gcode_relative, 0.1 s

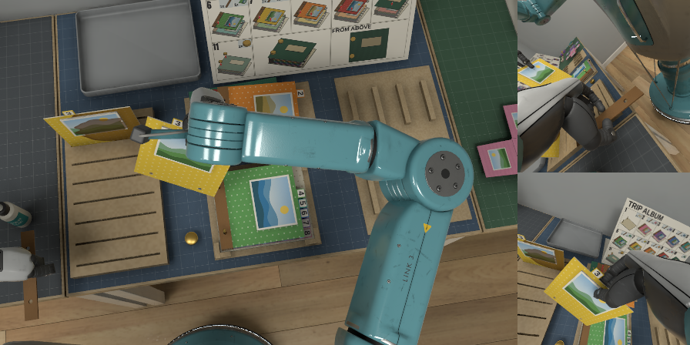R 503 -80 223, -12 32 -94, 93 -29 -22, 0, tips 15 40 123, 21 52 124, 4 52 125. L 346 228 92, 0 0 -100, -1 100 0, 9, tips 17 -30 107, 18 -62 109, 6 -45 64. Base. Camera 199 -143 979, 29 -4 -95, -14 -99 0

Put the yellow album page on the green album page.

T1 G91 G1 X-1.5 Y-8.7 Z-0.4 A2.0 B1.8 C-1.7 S0.0
T2 G91 G1 X0.0 Y0.0 Z0.0 A0.0 B0.0 C0.0 S0.0
